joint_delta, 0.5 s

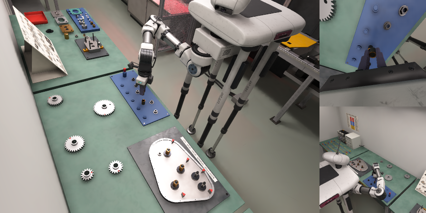R joints 77 105 -75 133 -70 90 -72, 569 -42 79, 1 0 -100, -76 -65 0, 19. Torso joints 575. Base. Camera 1008 650 832, -44 -53 -72, -84 53 13

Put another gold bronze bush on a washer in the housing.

R252539503457534490658481 B500500500
